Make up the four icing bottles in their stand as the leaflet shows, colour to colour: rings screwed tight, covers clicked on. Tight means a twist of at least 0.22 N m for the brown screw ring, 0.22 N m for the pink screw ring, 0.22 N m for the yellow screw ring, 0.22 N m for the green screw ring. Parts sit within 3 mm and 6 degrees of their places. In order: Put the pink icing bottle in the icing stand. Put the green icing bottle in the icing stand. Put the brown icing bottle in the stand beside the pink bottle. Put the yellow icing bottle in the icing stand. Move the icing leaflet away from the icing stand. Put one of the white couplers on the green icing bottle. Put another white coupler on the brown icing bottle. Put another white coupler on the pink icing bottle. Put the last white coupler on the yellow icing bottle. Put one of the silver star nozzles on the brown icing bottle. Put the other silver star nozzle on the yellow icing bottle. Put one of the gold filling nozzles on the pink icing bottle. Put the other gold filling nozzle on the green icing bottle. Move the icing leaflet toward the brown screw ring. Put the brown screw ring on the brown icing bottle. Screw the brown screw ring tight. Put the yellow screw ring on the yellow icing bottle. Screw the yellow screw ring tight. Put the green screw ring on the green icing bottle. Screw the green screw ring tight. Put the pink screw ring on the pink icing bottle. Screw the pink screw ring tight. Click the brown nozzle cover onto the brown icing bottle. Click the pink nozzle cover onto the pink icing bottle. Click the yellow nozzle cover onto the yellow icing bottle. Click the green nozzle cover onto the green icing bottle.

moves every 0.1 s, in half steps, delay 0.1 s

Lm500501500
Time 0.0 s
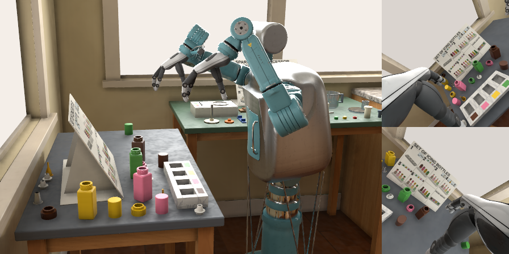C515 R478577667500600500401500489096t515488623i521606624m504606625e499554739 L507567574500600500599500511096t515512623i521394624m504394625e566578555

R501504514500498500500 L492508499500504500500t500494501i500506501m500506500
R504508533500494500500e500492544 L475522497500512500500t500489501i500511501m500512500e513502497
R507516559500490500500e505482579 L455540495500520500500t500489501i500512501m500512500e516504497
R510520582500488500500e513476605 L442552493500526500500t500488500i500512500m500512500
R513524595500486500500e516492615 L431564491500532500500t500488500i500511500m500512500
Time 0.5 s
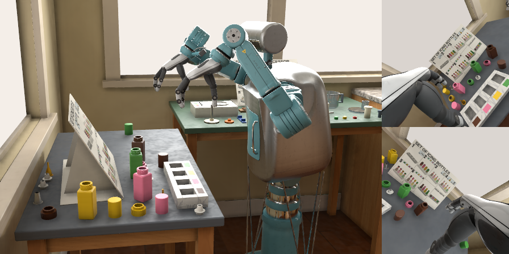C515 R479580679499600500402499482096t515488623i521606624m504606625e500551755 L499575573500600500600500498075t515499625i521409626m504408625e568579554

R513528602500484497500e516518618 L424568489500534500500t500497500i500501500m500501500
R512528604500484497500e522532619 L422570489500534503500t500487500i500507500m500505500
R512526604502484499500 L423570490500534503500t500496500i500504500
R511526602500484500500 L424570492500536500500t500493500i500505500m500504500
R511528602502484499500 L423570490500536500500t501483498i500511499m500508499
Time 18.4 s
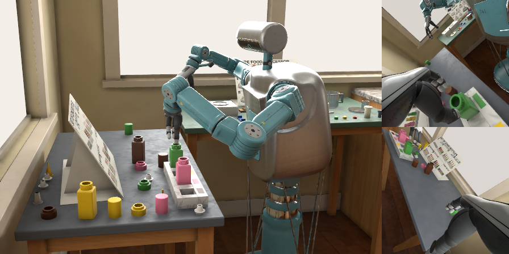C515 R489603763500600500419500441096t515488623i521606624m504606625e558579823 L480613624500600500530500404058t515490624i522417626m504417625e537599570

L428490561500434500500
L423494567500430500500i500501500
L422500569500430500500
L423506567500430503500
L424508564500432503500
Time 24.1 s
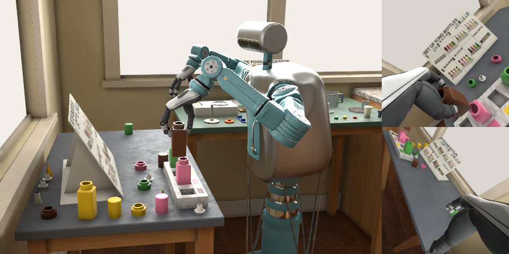C515 R489603763500600500419500441096t515488623i521606624m504606625e558579823 L489596573500600499599500513038t515481624i521428625m504428625e573584553

L527546450500494500500
L521558465500494500500
L514564479500496500500
L507562489500496500500
L503554495
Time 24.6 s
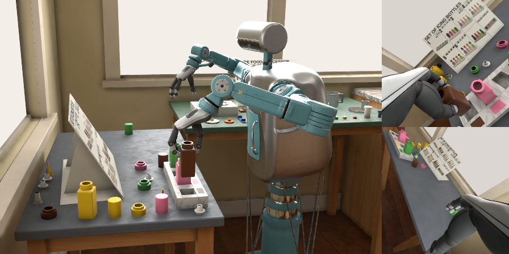C515 R489603763500600500419500441096t515488623i521606624m504606625e558579823 L494612563500600500598500518038t516481624i521428625m504428625e588577553

L502538499
L500524500
hold
L500502500
hold
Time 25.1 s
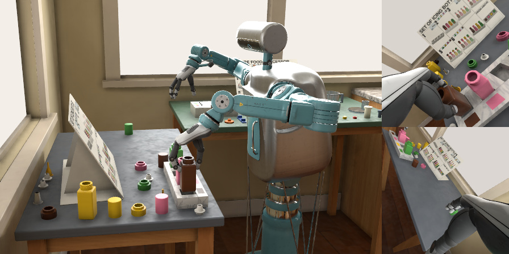C515 R489603763500600500419500441096t515488623i521606624m504606625e558579823 L494618562500600500598500518038t516481624i521428625m504428625e590576553

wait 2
L500500500497500500500
L500504500
L498508501499500498500
L500510500
L500512500
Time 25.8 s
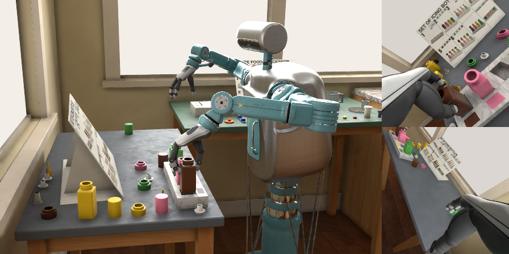C515 R489603763500600500419500441096t515488623i521606624m504606625e558579823 L494620562501600498598500518038t516481624i521428625m504428625e589576553

L500510500
L500510500t501472493i500518496m500509497
L500510500
L500510500
L500510500
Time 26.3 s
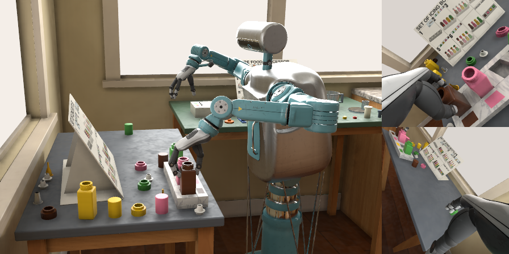C515 R489603763500600500419500441096t515488623i521606624m504606625e558579823 L494623562501600498598500518038t515481624i521428626m504427625e589576553

L500510500
L500510500
L501512502
L501508502
hold
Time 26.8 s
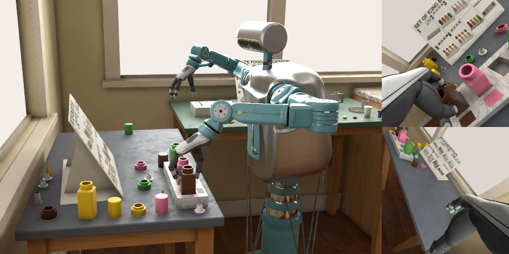C515 R489603763500600500419500441096t515488623i521606624m504606625e558579823 L494626563501600498598500518038t515481624i521429626m504428625e589576553

L500502500
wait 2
Lt501485497i500509498m500505498
L500502500500502500500t501500500i500501500m500501500
Lt500501500i500499500m500499500
L500502500500502500500t500501500i500498500m500498500
Lt500501500i500498500m500498500
L500496500500502500500t500502500i500498500m500497500
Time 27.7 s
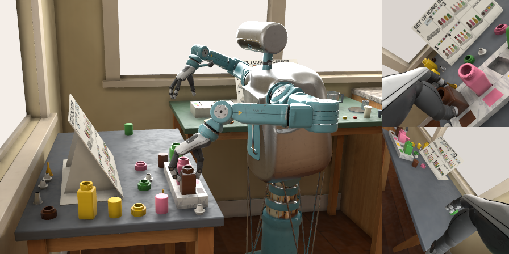C515 R489603763500600500419500441096t515488623i521606624m504606625e558579823 L494626563500600498599500517043t515484625i521426626m504425625e589576553

L499480498t500507500i500492500m500492500
L499460498t500506500i500492500m500493500
L502442499500506500500t500503500
L503428500500512500500
L505422503502520499500
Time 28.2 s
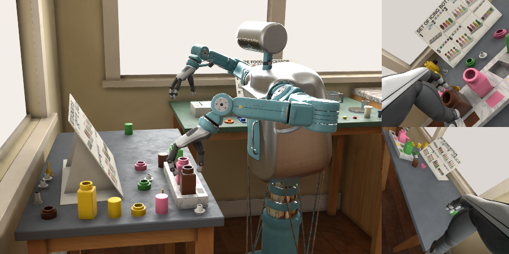C515 R489603763500600500419500441096t515488623i521606624m504606625e558579823 L494617562500600498599500513057t515490625i521418626m504418625e589576553

L509420508503528500500
L513420510503532500500
L513422510500532500500
L512430508500530500500
L511440507502526499500t500499500
